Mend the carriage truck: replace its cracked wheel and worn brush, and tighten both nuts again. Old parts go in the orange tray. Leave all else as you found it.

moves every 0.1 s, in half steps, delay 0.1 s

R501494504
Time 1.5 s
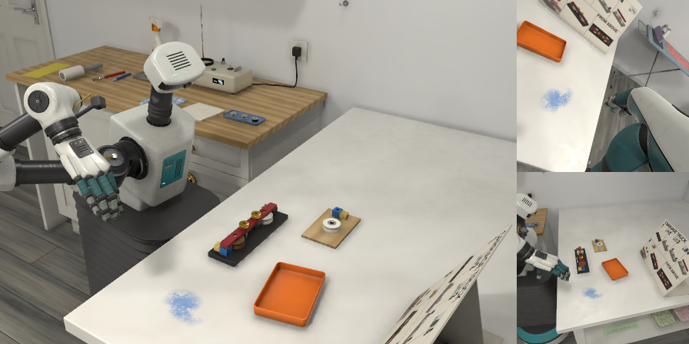C528 R419648492500600500577500437096t515488623i521606624m504606625r487607622l472604602e338648524

R501490504e503504494
R501484504e501496496
R500474506e499482499
R500464506499500499500e497472500
R500454506e494460503
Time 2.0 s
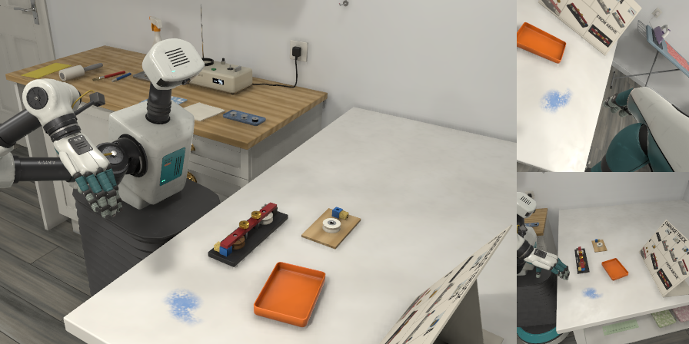C528 R419645493500600500577500437096t515488623i521606624m504606625r487607622l472604602e337644525

R501448504e490440513
R501440504e485414533
R501436504e485400544
R503438503e487412533
R503446503e493438510
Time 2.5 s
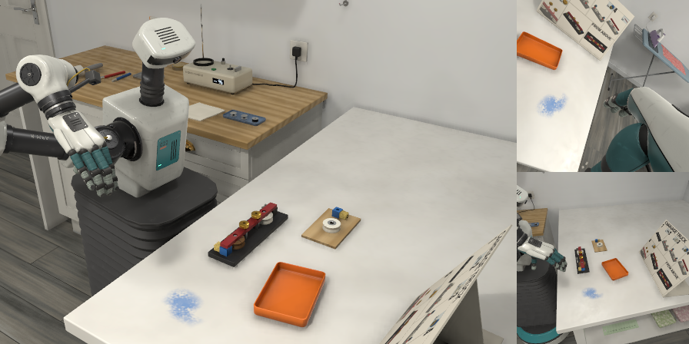C528 R418632493500600500577500437096t515488623i521606624m504606625r487607622l472604602e333623534

R504450501e494450500
R504450501e494450500
R503448503e494444503
R503448503e494442506
R503450503e496446504
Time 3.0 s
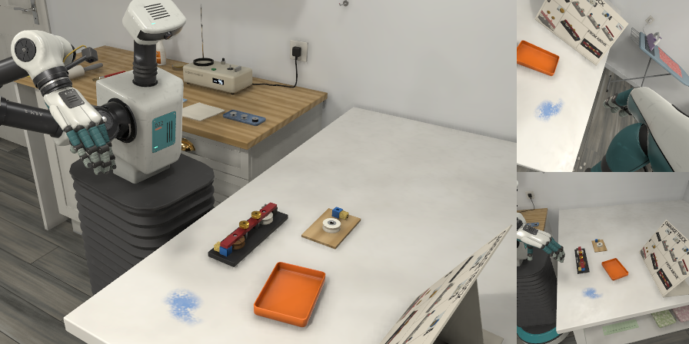C528 R418621493501600500577500437096t515488623i521606624m504606625r487607622l472604602e332607537

R504448501e497440509
R504450501e496446504
R504450501e496448501
R504450501e496448501
R504450501e497446503
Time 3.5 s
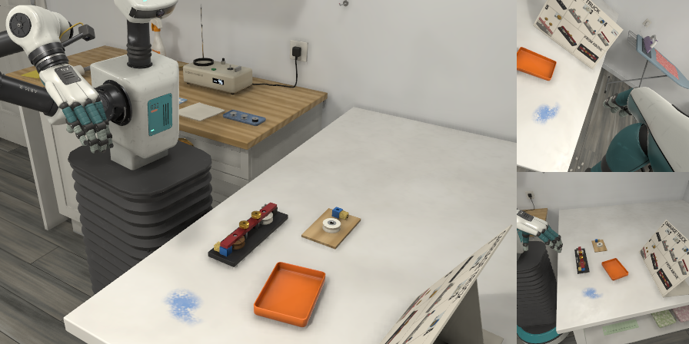C528 R418609493501600500577499437096t515488623i521606624m504606625r487607622l472604602e331591540

R504452501e499450501
R506450503e499448504
R504452501e499450501
R504454501e499452499
R504456501e497458494
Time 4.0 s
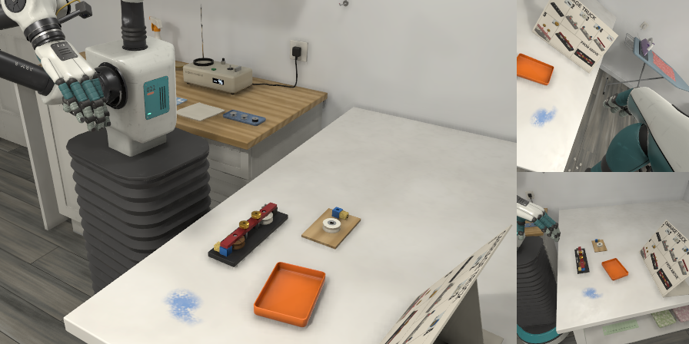C528 R418599493501600500577499437096t515488623i521606624m504606625r487607622l472604602e331576543

R504452499e499452499
R506454500e499456496
R506454500e499456496
R504456501e497460494
R504456501e499460496
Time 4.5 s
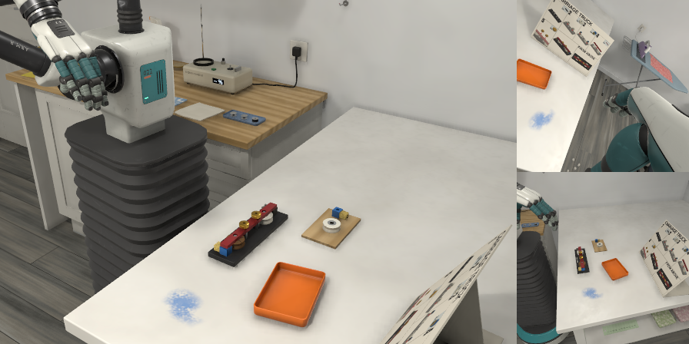C528 R419588493501600500577499437096t515488623i521606624m504606625r487607622l472604602e331564544

R504458501e499462493
R504456501e499462493
R506458500e499464490
R506458500e499462493
R506460500501500501500e500464492
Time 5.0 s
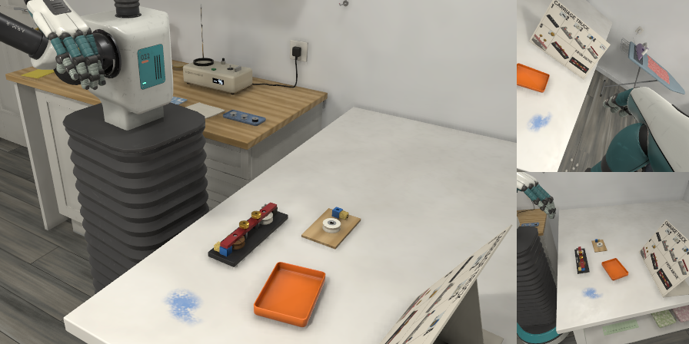C528 R419579493501600500577499437096t515488623i521606624m504606625r487607622l472604602e331553545

R504462501e494474483
R504468501e491490472
R504478501e491500475
R506486500
hold
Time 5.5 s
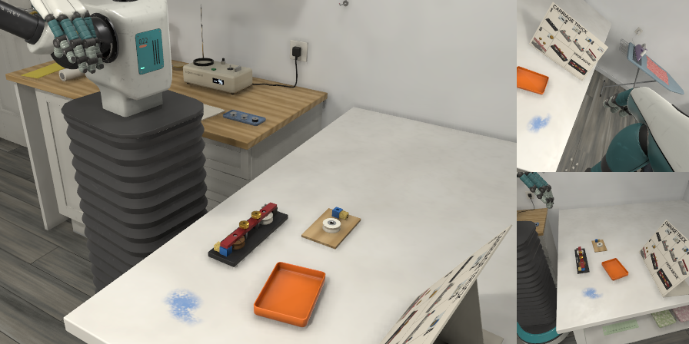C528 R419573492500600501577500437096t515488623i521606624m504606625r487607622l472604602e331547542

hold
hold
hold
hold
R503496500 B500500501
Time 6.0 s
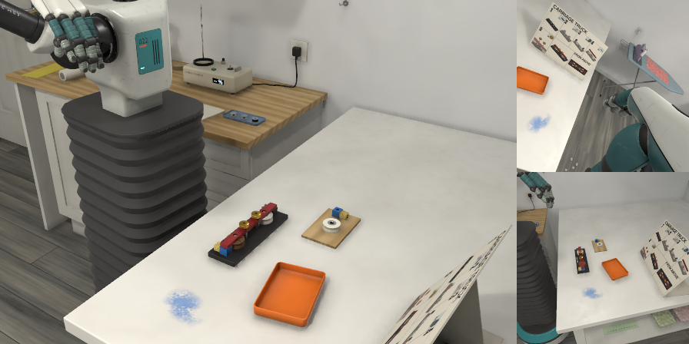C528 R419573493500600501577500437096t515488623i521606624m504606625r487607622l472604602e331546543

B498501508
R504496501 B495501519
B491502532
B488502544
B486503554
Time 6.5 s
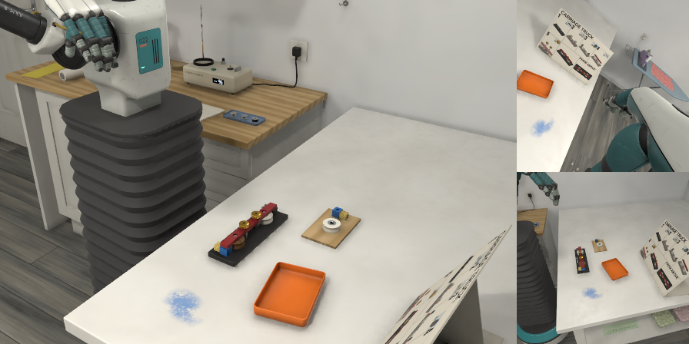C528 R427573495500600501582500443096t515488623i521606624m504606625r487607622l472604602e335547539

B483504564
B481504571
B480504577
B479504582
B478504584
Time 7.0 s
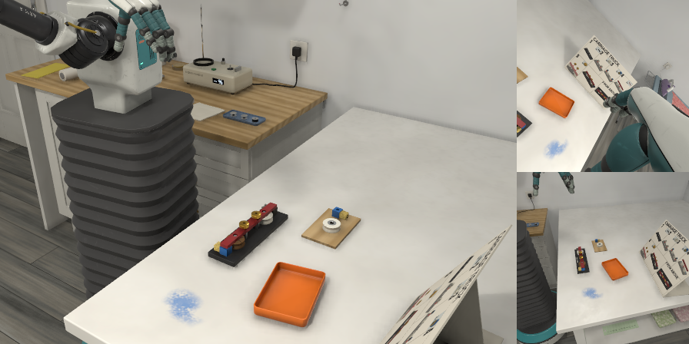C528 R452573510500600501594500466096t515488623i521606624m504606625r487607622l472604602e352547528

B478504582
B479504579
B480504575
B482504569
B484503560
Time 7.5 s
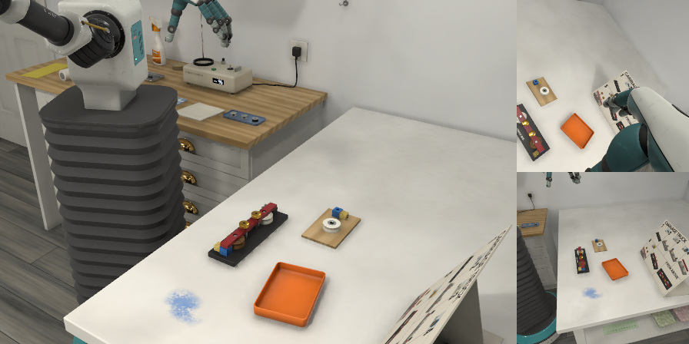C528 R472573532500600500600500493096t515488623i521606624m504606625r487607622l472604602e372547522

B486503551
B490502539
B493502527
B496501514
hold
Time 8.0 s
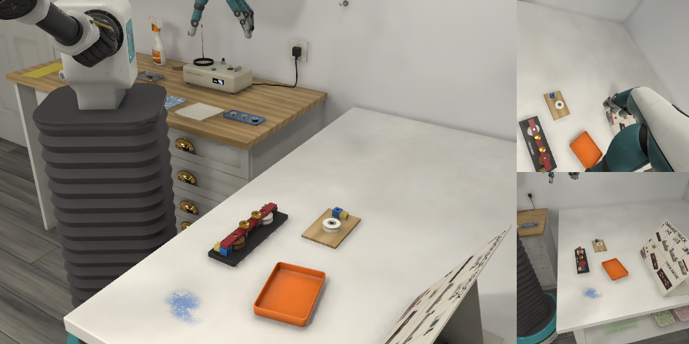C528 R480573544500600500600500505096t515488623i521606624m504606625r487607622l472604602e381547521

hold
B500500500
hold
Ri501500500r500489501l500498501
Ri502500500m501500500r500458494l502476507
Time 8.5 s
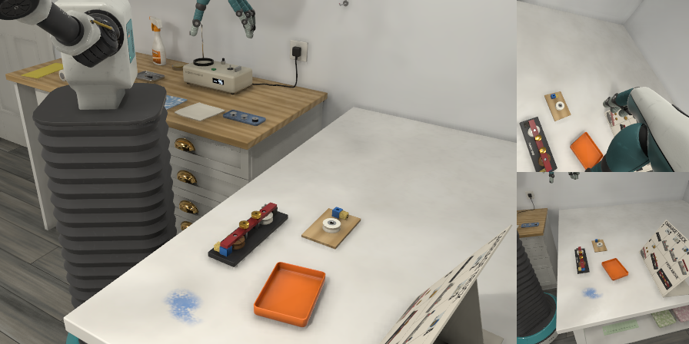C528 R480573544500600501600500506096t515488623i521606624m504606625r487604622l472604603e381547521

Ri502500500m502500500r502437467l506446496
Rr503451448l507440468
Rl505464455
Rl501490466
Rl500501485
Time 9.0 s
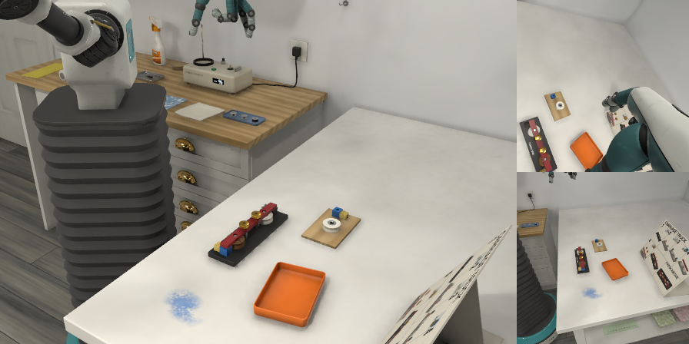C528 R480573544500600500600500505096t515488623i523606624m506606625r490539571l479538566e381547521

Rr500501495
R503498503l500501497
R506500503
R508506500499500501500
R513512496497498503500
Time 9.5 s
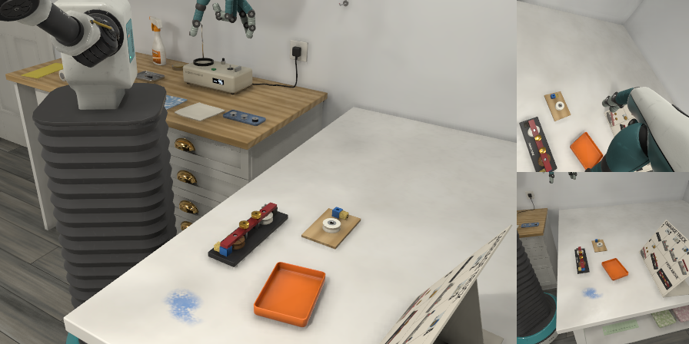C528 R481574543500600500600500505096t515488623i523606624m506606625r490540566l478539559e382547521

R517520494497498503500
R523526491496498504500
R525534489494498503500
R530540487493496504500
R531548488493496504500
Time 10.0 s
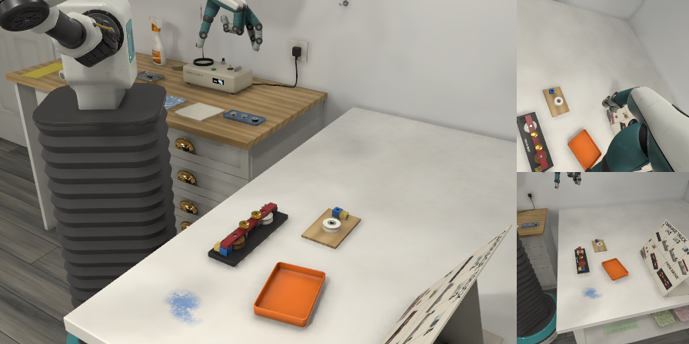C528 R485581540497600497600503508096t515488623i523606624m506606625r490540566l478539559e389554516

R534554486493498504500
R535560487494498503500
R537568486493498504500
R537574486493498504500
R535578490492500503500
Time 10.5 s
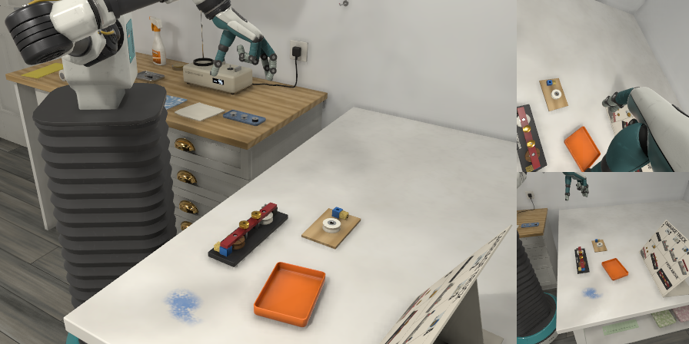C528 R493597535493599492599508509096t515488623i523606624m506606625r490540566l478539559e399570510

R534584494493502501500
R532588496494504503500
R530592498494504503500e538602501
R524594501494506503500e530600507
R520596506494508503500e528618514
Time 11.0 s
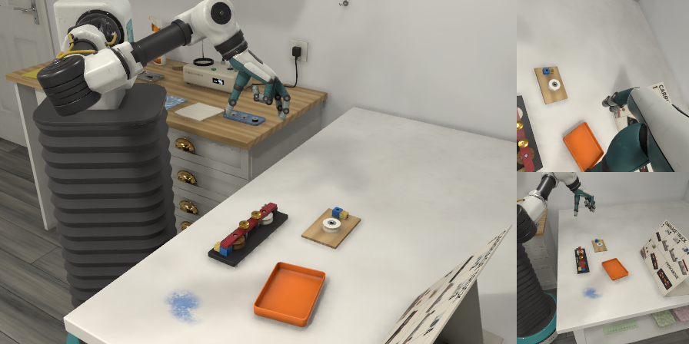C528 R500619533491599488599510506096t515488623i523606624m506606625r490540566l478539559e410596508

R513596507496510501500e524616524
R510592510497514500500
R506596514500518500500
R503584514501524496500
R502578516503530494500
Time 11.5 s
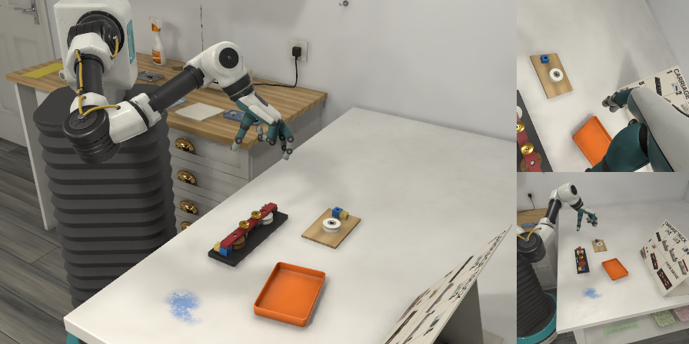C528 R502643535489599489599510493096t515488623i523606624m506606625r490540566l478539559e414624515

R496574516503534491500
R493568518506536491500
R487562518504536490500
R483556517504534490500
R479552516503534491500
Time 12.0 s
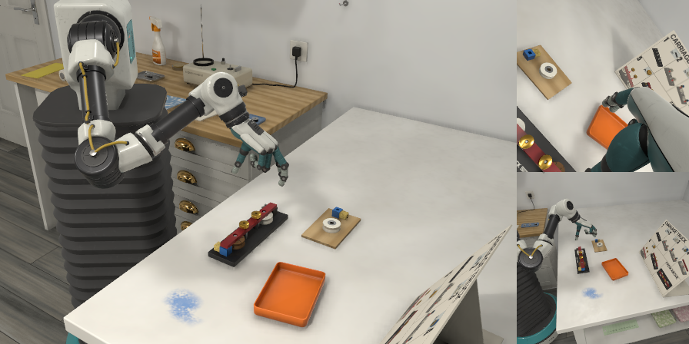C528 R500659539494600495594504465096t515488623i523606624m506606625r490540566l478539559e411646529

R477544514504532493500
R477538514504528496500
R479532513501526496500
R480528511501524496500
R483522511501520496500
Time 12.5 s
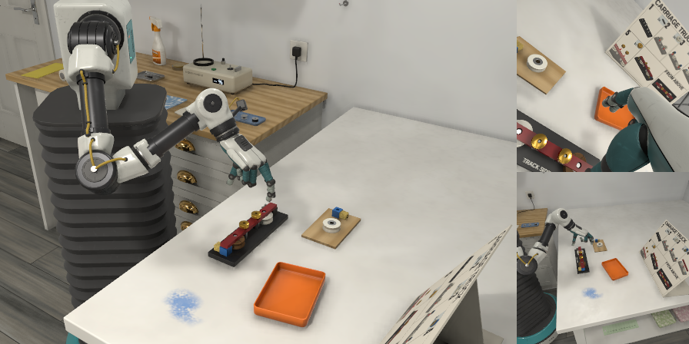C528 R495669541499600499582501443096t515488623i523606624m506606625r490540566l478539559e405658541

R484516507501514499500
R489512506501510499500
R493506504500508500500
hold
hold
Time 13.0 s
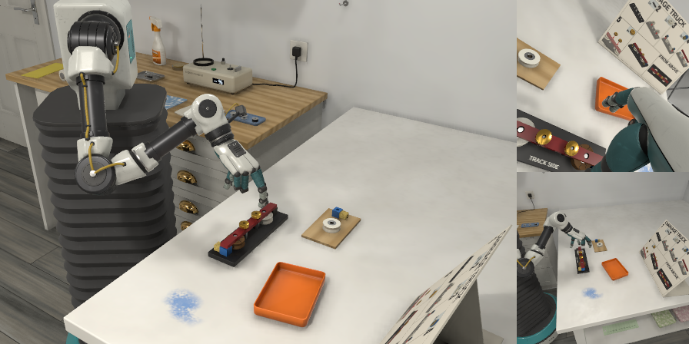C528 R492672542500600500577500436096t515488623i523606624m506606625r490540566l478539559e403662545

hold
R500498503
hold
R500502503500504500500t500508501i500489501m500492500
R500510503500516500500t500512501i500485501m500488500
R501520504500530500500t500514501i500487500m500488500
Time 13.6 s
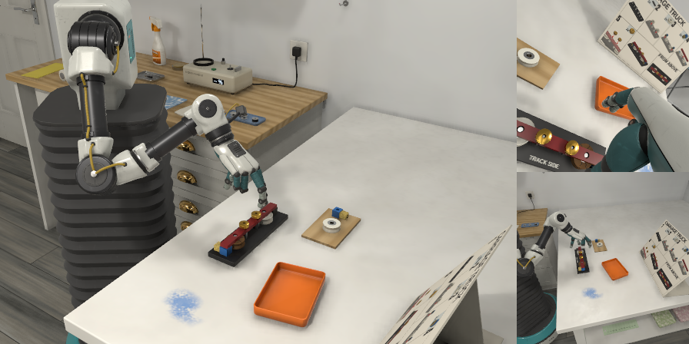C528 R492673542500600500576500435092t515493624i523598626m506601625r490540566l478539559e404663548

R501526504500538500500t500512500i501489500m500488500
R500528506500540500500t500512500i501488500m500488500
R497528503500538500500t500513500i500488500m500488500
R499526501497538500500t500511500i500495500m500488500
R499526501497538500500t500503500i500496500m500495500
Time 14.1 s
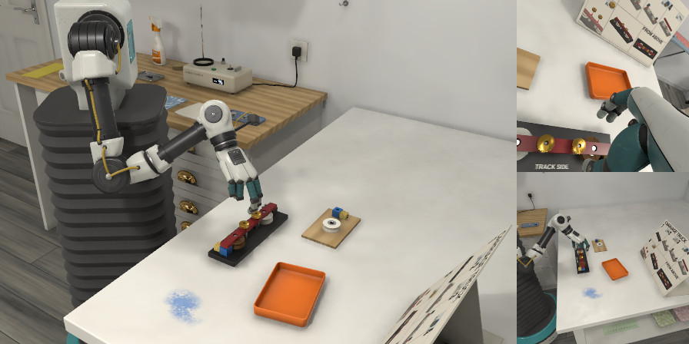C528 R492679542500600501553501415052t515513624i524578625m506581625r490540566l478539559e409670564

R500526503499540501500t500502500m500496500
R499526501500540500500i500499500
R499526501500540500500t501516498i499492499m500491498r500500498l501500499
R499526501500538500500t500503500i500498500m500498500r499500500l501500500
R499522501500534500500t500498500i500501500m500502500r500500501
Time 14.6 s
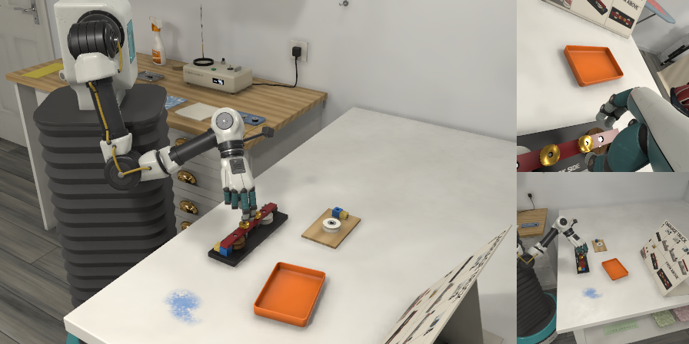C528 R492686542500600500522500403033t516524624i523572625m506572624r490540565l479539559e414671573

R499512501500522500500r500500501
Rt500497500
hold
hold
hold
hold
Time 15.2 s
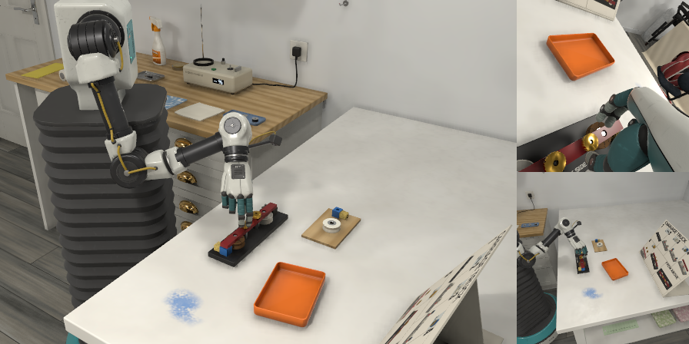C528 R492689542500600500510500400042t515518624i524575625m506576625r490540566l479539559e416671575

R499496504
R499494504
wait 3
R500506503
R500514503
R497520503
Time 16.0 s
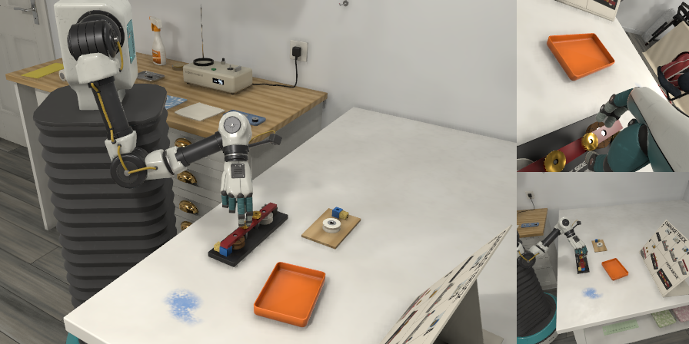C528 R492689543500600501510501400042t515518624i524575625m506576625r490540566l479539559e415671575

R497520503
R499518504
R500516503
hold
hold
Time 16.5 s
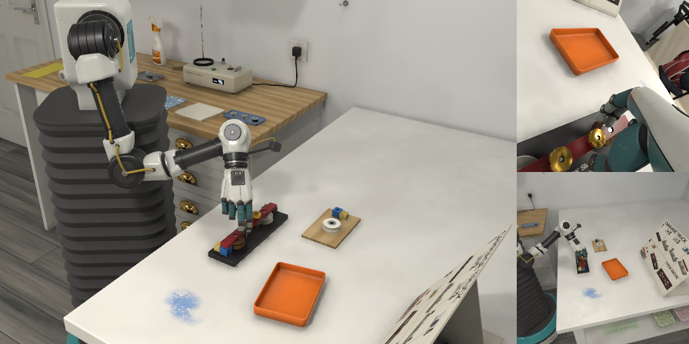C528 R491695543500600501510501400042t515518624i524575625m506576625r490540566l479539559e413672576

R501498501
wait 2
Rt500505500i500495500m500496500
hold
Rt500505500i500495500m500496500
Rt500504500i500495500m501496500
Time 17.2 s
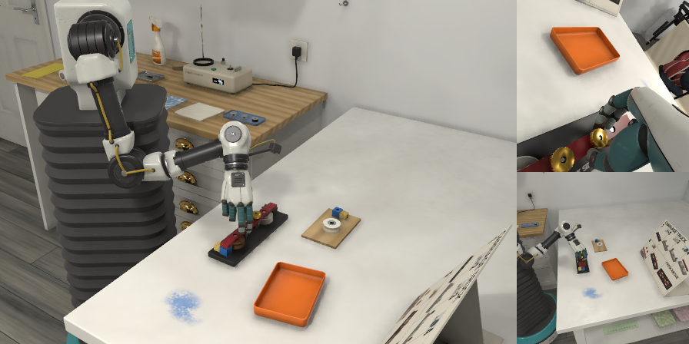C528 R492695543500600501510500400033t515523624i524570625m506572625r490540566l479539559e413672576

Rt500503500i500495500m501496500
Rt500503500i500495500m500496500
Rt500499500i500495500m500496500
R499496501i500495500m500496500
Ri500495500m500496500
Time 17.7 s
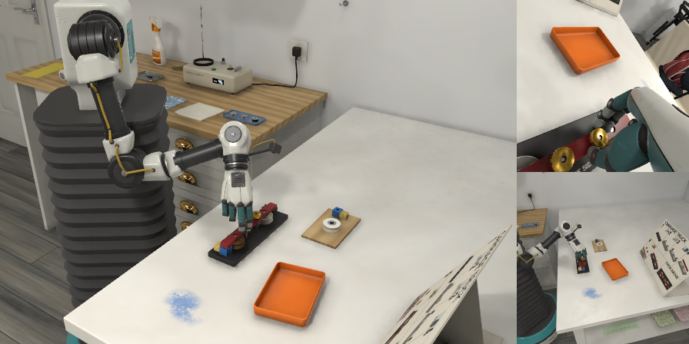C528 R492695543500600501510500400024t515524624i524562626m507564625r490540566l479539559e413672576

Ri500495500m500496500
Ri500500499m500496500
Ri500501499m500496500
Rm500495500
Rt501513497i499492498m499495497r500500499l500500499
Rt502525493i498487496m499490495r500500497l500500497
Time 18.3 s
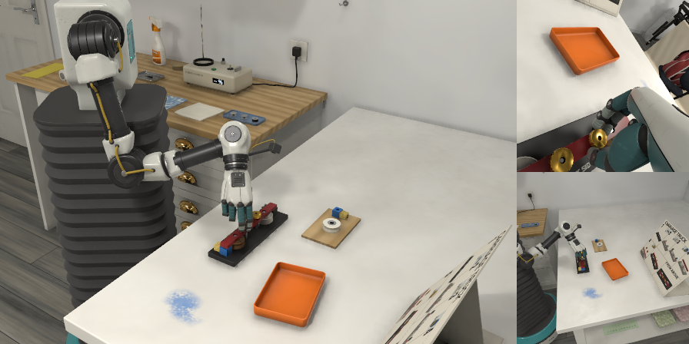C528 R492695542500600500510500400020t515526624i524561625m506560625r490540566l479539559e413672576

Rt504534487i497482494m499485492
Rt503528490i497486495m500488494r500500497l501500497
Ri496485495m499486494r500500497
Rr500500497l501501498
Rr500500497l500500498
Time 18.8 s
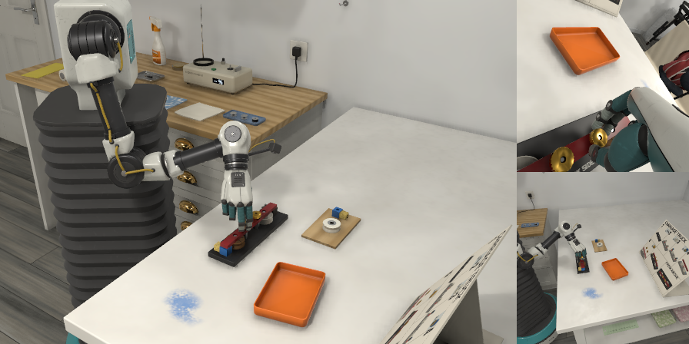C528 R492695543500600500510500400017t515528624i524560626m505560625r490540561l479540555e413672576

hold
Rt504528490i498484494r500501497l500500498
hold
R499498501500498500500
R500498503500488500500t503528490m501487494r500501499l500501499
R500498503500476500500
